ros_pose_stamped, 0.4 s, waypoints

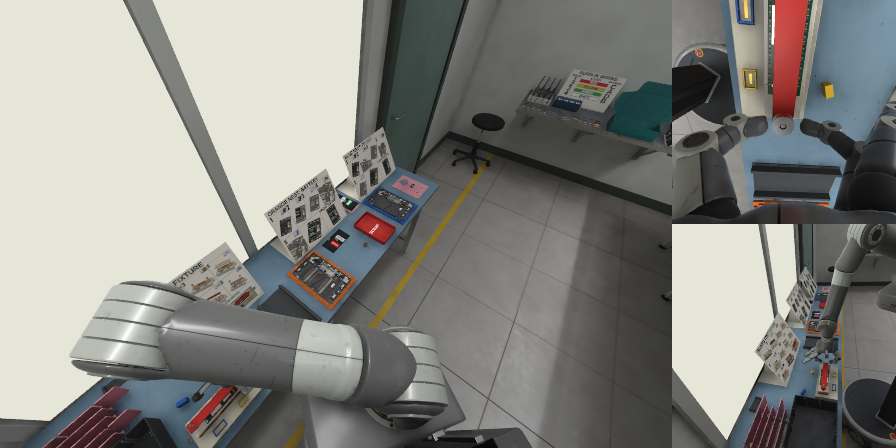R 261 408 90, 0 0 -100, 82 57 0, 39, tips 0 -32 158, 30 125 157, 0 30 160, -30 124 158. Base. Camera 16 134 1061, 62 -19 -76, -29 -96 0
pose: {position: {x: 0.2614, y: 0.4077, z: 0.0898}, orientation: {x: -0.461, y: -0.887, z: 0.000, w: 0.001}}
gripper: {position: 0.0391}
thumb: {thumb_x: 0.0000, thumb_y: -0.0321, thumb_z: 0.1579}
index: {index_x: 0.0303, index_y: 0.1247, index_z: 0.1571}
middle: {middle_x: 0.0000, middle_y: 0.0303, middle_z: 0.1599}
ring: {ring_x: -0.0303, ring_y: 0.1238, ring_z: 0.1578}
base: {forward: 0.0000, left: 0.0000, turn_left: 0.000}

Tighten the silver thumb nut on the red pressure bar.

pose: {position: {x: 0.2608, y: 0.4090, z: 0.0900}, orientation: {x: -0.310, y: -0.951, z: 0.000, w: 0.000}}
gripper: {position: 0.0396}
thumb: {thumb_x: 0.0000, thumb_y: -0.0320, thumb_z: 0.1580}
index: {index_x: 0.0303, index_y: 0.1242, index_z: 0.1574}
middle: {middle_x: 0.0000, middle_y: 0.0306, middle_z: 0.1599}
ring: {ring_x: -0.0303, ring_y: 0.1248, ring_z: 0.1572}
base: {forward: 0.0004, left: 0.0000, turn_left: 0.000}
